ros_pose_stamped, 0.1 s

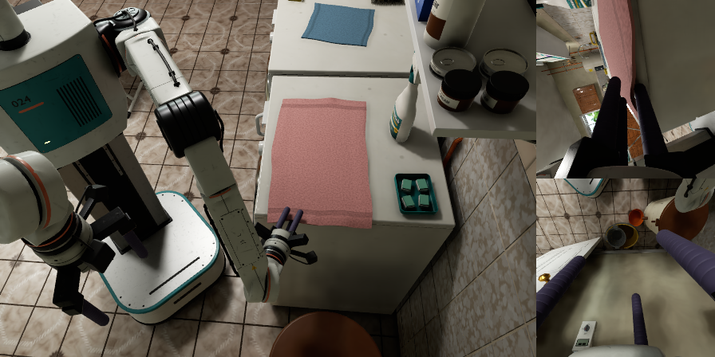R 591 -98 1211, 0 0 -100, 0 100 0, 116. L 557 335 872, -48 83 -30, 22 -22 -95, 26. Camera 951 -16 1789, -48 33 -81, 64 77 -5
right_pose: {position: {x: 0.5914, y: -0.0975, z: 1.2114}, orientation: {x: 0.000, y: -1.000, z: 0.000, w: 0.001}}
right_gripper: {position: 0.1160}
left_pose: {position: {x: 0.5567, y: 0.3351, z: 0.8716}, orientation: {x: -0.770, y: -0.239, z: 0.129, w: 0.577}}
left_gripper: {position: 0.0262}

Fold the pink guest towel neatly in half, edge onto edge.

right_pose: {position: {x: 0.5911, y: -0.0973, z: 1.2116}, orientation: {x: 0.000, y: -1.000, z: 0.000, w: 0.001}}
left_pose: {position: {x: 0.5579, y: 0.3348, z: 0.8667}, orientation: {x: -0.769, y: -0.240, z: 0.129, w: 0.578}}
left_gripper: {position: 0.0214}
